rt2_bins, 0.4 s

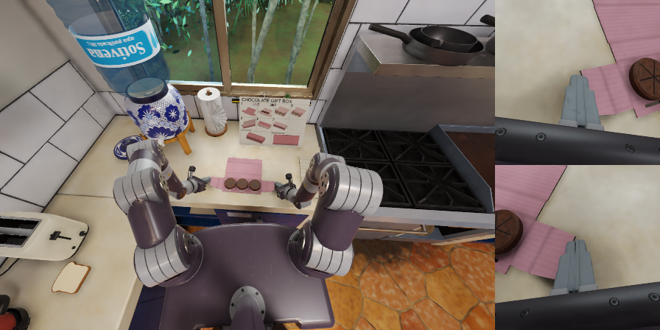R 427 -187 23, 69 29 -67, 40 -92 1, 0. L 474 202 29, 60 -44 -67, -51 -85 11, 0. Base. Camera 13 -2 864, 55 -2 -83, -4 -100 0

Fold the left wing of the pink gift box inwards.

0 128 128 128 128 128 127 241 126 112 135 98 156 163 255 128 128 128
